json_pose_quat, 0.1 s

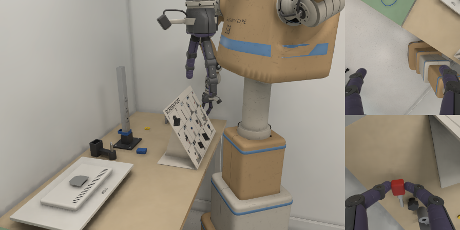R -11 -587 821, 17 -14 -98, 85 53 7, 20, tips 0 -27 145, 0 9 147. L 351 347 1290, 0 0 -100, 0 -100 0, 126, tips 0 75 146, 0 -74 147. Base. Camera 558 925 1447, -23 -91 -36, -97 25 -3
{"right": {"position": [-0.011, -0.587, 0.821], "rotation": [0.107, 0.486, 0.867, -0.021], "gripper": 0.020, "thumb": [0.000, -0.027, 0.145], "index": [0.000, 0.009, 0.147]}, "left": {"position": [0.351, 0.347, 1.290], "rotation": [0.000, -1.000, 0.000, 0.001], "gripper": 0.126, "thumb": [0.000, 0.075, 0.146], "index": [0.000, -0.074, 0.147]}, "base": [0.000, 0.000, 0.000]}

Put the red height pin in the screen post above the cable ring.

{"right": {"position": [-0.008, -0.594, 0.829], "gripper": 0.004, "thumb": [0.000, -0.018, 0.143], "index": [0.000, -0.003, 0.142]}}
